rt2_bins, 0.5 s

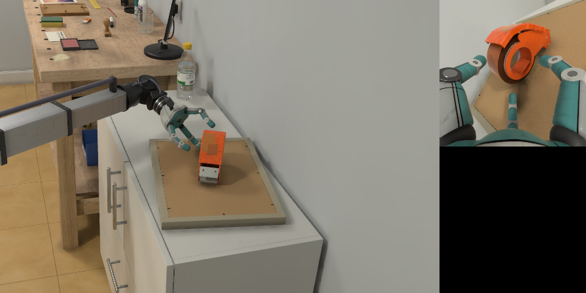R 877 203 93, 49 -80 -35, -54 4 -84, 99, tips 0 -58 147, 50 29 147, -50 29 147. Camera 345 -1273 924, 33 82 -48, 94 -34 8

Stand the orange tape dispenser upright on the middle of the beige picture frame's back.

0 121 131 129 128 128 128 77 128 128 128 128 128 128 128 128 128
